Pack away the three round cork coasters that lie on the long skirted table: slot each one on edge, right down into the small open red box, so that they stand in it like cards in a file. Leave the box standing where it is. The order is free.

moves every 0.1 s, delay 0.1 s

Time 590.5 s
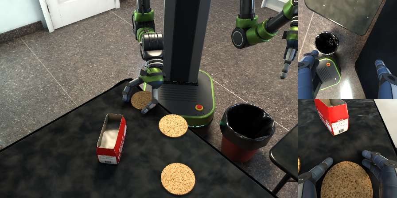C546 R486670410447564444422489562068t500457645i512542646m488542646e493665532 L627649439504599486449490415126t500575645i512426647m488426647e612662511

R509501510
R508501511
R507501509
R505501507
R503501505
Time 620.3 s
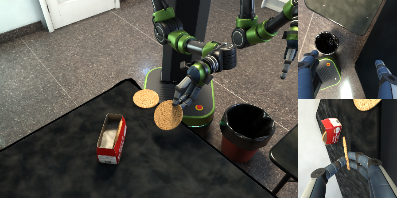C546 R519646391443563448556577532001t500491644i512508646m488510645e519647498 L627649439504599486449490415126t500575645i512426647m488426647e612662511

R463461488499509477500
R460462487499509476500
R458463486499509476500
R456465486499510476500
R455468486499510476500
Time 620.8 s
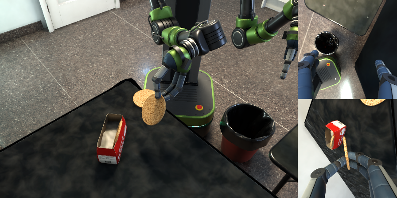C546 R504632386460579453581554522002t500491645i512509646m488510645e514640487 L627649439504599486449490415126t500575645i512426647m488426647e612662511

R453471486499510476500
R452474485499509476500
R450477485499509476500
R449481485499509476500
R450487486499509477500
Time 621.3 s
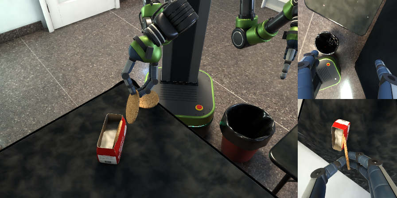C546 R485623380482588455596525509002t500491645i512509646m488510645e502630475 L627649439504599486449490415126t500575645i512426647m488426647e612662511

R452493487499509478500
R459499489498508480500
R466502492499507483500i500494497m500495498
R476504495499505488500
R485504498499503492500
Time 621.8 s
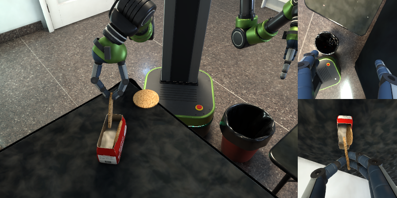C546 R470622375500589455600499499002t500491645i512509646m488510645e489624469 L627649439504599486449490415126t500575645i512426647m488426647e612662511

hold
R497501500
hold
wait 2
R500502501500501501500
R500506501
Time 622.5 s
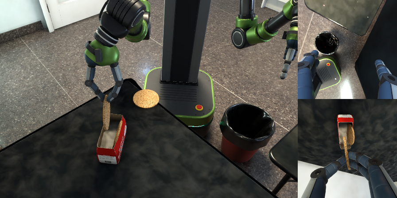C546 R468623375503589454600495497002t500491645i512509646m488510645e487624469 L627649439504599487449490415126t500575645i512426647m488426647e612662511

R500513502500503503500
R499521502500504504500
R499529502500504504500
R499534501500503504500
R499538501
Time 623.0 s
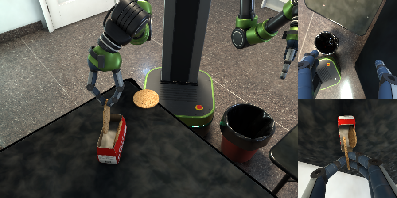C546 R468630375497589454600500493002t500491645i512509646m488510645e489628472 L627649439504599487449490415126t500575645i512426647m488426647e612662511

R498539502
R498537502
R498532502
R499525501
R499519501
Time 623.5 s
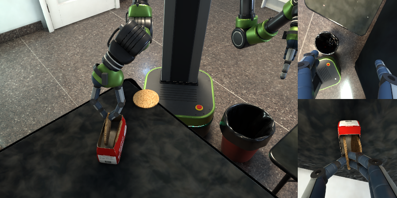C546 R467645375495589455600501492002t500491645i512509646m488510645e489634477 L627649439504599486449490415126t500575645i512426647m488426647e612662511

R499513501
R499509501t500505498i500495498m500496498
R500505501t500502500i500498500m500499500
Rt500499500i500501500m500501500
Rt500498500i500502500m500502500
